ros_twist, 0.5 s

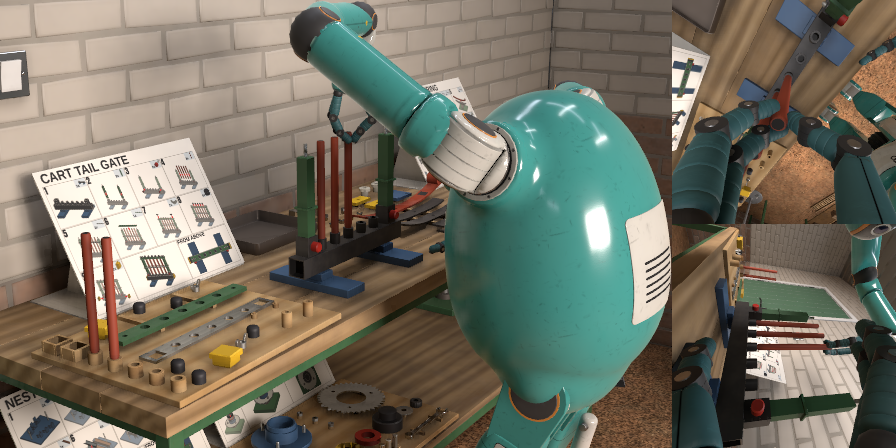R 287 -174 962, 23 95 21, -23 -16 96, 126, tips 0 -75 146, 12 74 147, -12 74 147. L 433 -27 1145, 8 1 -100, -85 -52 -7, 0, tips 0 9 144, 12 -12 146, -12 -3 145. Base. Camera -721 1568 1523, 58 -77 -28, -80 -60 -1

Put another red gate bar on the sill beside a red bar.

right_twist: {linear: {x: 0.000, y: 0.000, z: 0.000}, angular: {x: 0.00, y: 0.00, z: 0.00}}
right_gripper: {position: 0.126}
right_thumb: {thumb_x: 0.000, thumb_y: 0.000, thumb_z: 0.000}
right_index: {index_x: 0.000, index_y: 0.000, index_z: 0.000}
right_middle: {middle_x: 0.000, middle_y: 0.000, middle_z: 0.000}
left_twist: {linear: {x: -0.002, y: 0.001, z: -0.013}, angular: {x: 0.00, y: 0.00, z: 0.00}}
left_gripper: {position: 0.000}
left_thumb: {thumb_x: 0.000, thumb_y: 0.000, thumb_z: 0.000}
left_index: {index_x: 0.000, index_y: 0.002, index_z: -0.002}
left_middle: {middle_x: 0.000, middle_y: -0.002, middle_z: 0.002}
cmd_vel: {linear: {x: 0.000, y: 0.000}, angular: {z: 0.000}}
